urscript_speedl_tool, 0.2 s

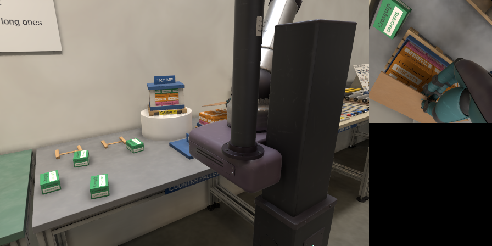R 234 271 1236, -48 24 85, 11 97 -21, 0, tips 14 38 124, 24 49 125, 5 50 125, -10 43 56, -22 41 51. Base. Camera 1275, -1 29 96, 100 3 0

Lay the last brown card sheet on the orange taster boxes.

speedl(in_tool([0.001, 0.023, 0.025, -0.02, 0.01, -0.03]), a=5)
rq_move(255)
set_thumb([0.000, 0.000, 0.000])
set_index([0.000, 0.000, 0.000])
set_middle([0.000, 0.000, 0.000])
set_ring([0.000, 0.000, 0.000])
set_little([0.000, 0.000, 0.000])
set_base([0.000, 0.000, 0.00])
